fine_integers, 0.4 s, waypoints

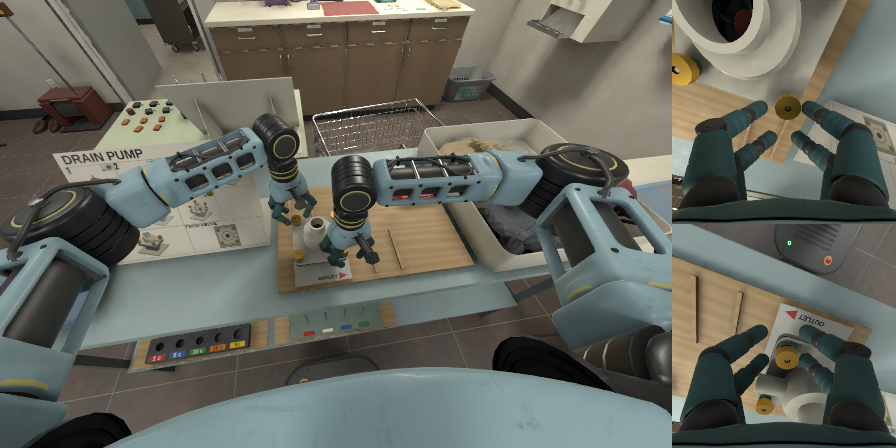R 369 -74 117, 1 0 -100, -34 94 0, 32, tips 19 -24 131, 19 24 131, -19 26 131, -19 -26 131. L 506 42 118, 0 0 -100, -34 94 0, 34, tips 19 26 130, 19 -25 131, -19 -16 128, -19 16 128. Base. Head -9 54. Camera 128 -12 583, 57 -9 -82, -15 -99 0
36948,-7385,11657,-5414,30887,62,3177,1881,-2435,13081,1857,2362,13086,-1857,2551,13133,-1857,-2574,13112,50624,4151,11817,5441,-30934,14,3441,1891,2582,13012,1857,-2478,13075,-1857,-1572,12809,-1857,1594,12826,0,0,0,-1515,9506

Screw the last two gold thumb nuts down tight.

38334,-8571,11853,-20781,23495,-4,3354,1878,-2435,13017,1857,2501,13108,-1857,2512,13108,-1857,-2519,13102,48958,5404,11917,20788,-23568,20,3385,1835,2475,13095,1857,-2491,13065,-1857,-2386,13091,-1857,2487,13138,1,-1,0,-1518,9503
